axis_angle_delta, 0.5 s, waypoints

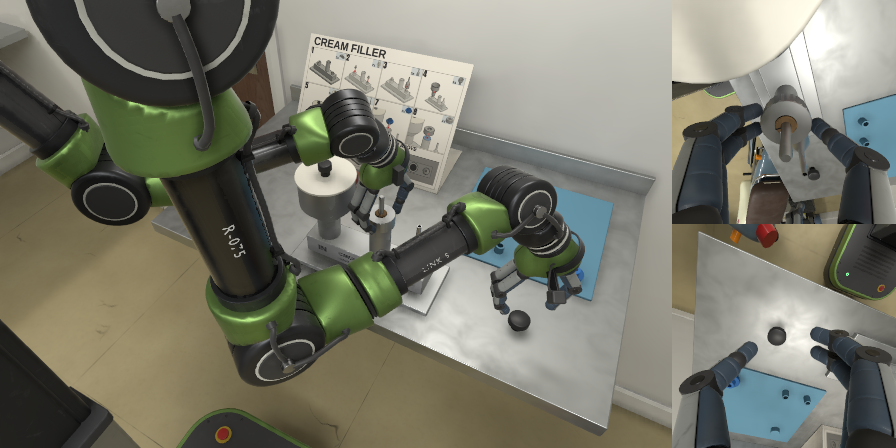R 399 -496 124, 0 0 -100, -41 91 0, 58, tips 0 -38 146, 12 37 146, -12 37 146. L 445 -217 161, -1 1 -100, 90 -44 -2, 51, tips 0 37 145, 12 -31 147, -12 -30 147. Base. Camera -114 -448 754, 61 35 -71, 47 -88 -4

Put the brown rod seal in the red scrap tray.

right position: 0.0 0.0 0.0; gripper: 5.8; thumb: 0.0 0.0 0.0; index: 0.0 0.0 0.0; middle: 0.0 0.0 0.0
left position: 0.2 -0.2 0.6; rotation: 0.00 -0.02 1.00 42.6; gripper: 2.9; thumb: 0.0 -2.9 -0.8; index: 0.0 2.2 -0.6; middle: 0.0 2.1 -0.7
base: 0.0 0.0 0.0
